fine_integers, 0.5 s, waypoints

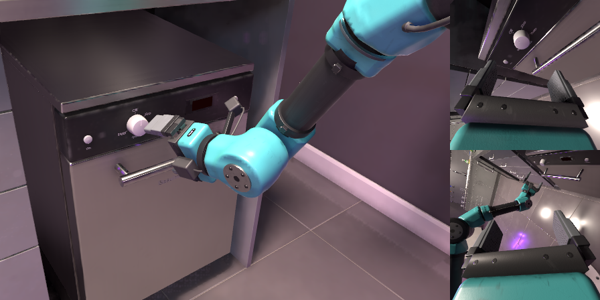R 519 -179 951, 71 56 -44, 20 -75 -63, 94. L 864 80 657, 90 -35 -28, -39 -30 -87, 94. Camera 578 670 1056, 25 -82 -52, -94 -34 9
51881,-17856,95057,-21900,1189,-10338,9400,86357,8000,65689,-16107,15071,-15352,9400

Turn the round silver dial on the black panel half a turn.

51886,-17846,95056,-21894,1182,-10333,9400,90154,5471,64979,-12970,14893,-17589,9400
